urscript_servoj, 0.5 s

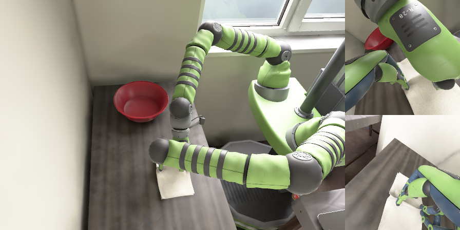R joints -5 69 42 78 -45 42 -32, 610 185 852, 0 -8 -100, 4 100 -8, 0, tips 15 28 146, 15 43 144, 6 35 76. L joints 29 61 50 76 -34 60 -72, 696 175 853, 0 7 -100, 4 100 7, 0, tips 16 -30 146, 16 -45 143, 6 -35 74. Torso joints 433. Camera 802 678 1703, -18 -66 -73, -98 18 7
servoj([-0.0955, 1.2083, 0.7320, 1.3579, -0.7811, 0.7254, -0.5581]) # right
rq_move(255) # right
set_thumb([0.015, 0.028, 0.146]) # right
set_index([0.015, 0.043, 0.144]) # right
set_middle([0.006, 0.035, 0.076]) # right
servoj([0.5046, 1.0659, 0.8686, 1.3351, -0.5982, 1.0503, -1.2523]) # left
rq_move(255) # left
set_thumb([0.016, -0.030, 0.146]) # left
set_index([0.016, -0.045, 0.143]) # left
set_middle([0.006, -0.035, 0.074]) # left
set_torso([0.433])

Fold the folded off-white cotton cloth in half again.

servoj([-0.1860, 1.1463, 0.7812, 1.2359, -0.7076, 0.8804, -0.5509]) # right
rq_move(254) # right
set_thumb([0.016, 0.048, 0.145]) # right
set_index([0.019, 0.026, 0.135]) # right
set_middle([0.006, 0.035, 0.073]) # right
servoj([0.4993, 0.9510, 0.9165, 1.2717, -0.5257, 1.2009, -1.2604]) # left
set_thumb([0.016, -0.048, 0.144]) # left
set_index([0.017, -0.031, 0.136]) # left
set_middle([0.007, -0.035, 0.070]) # left
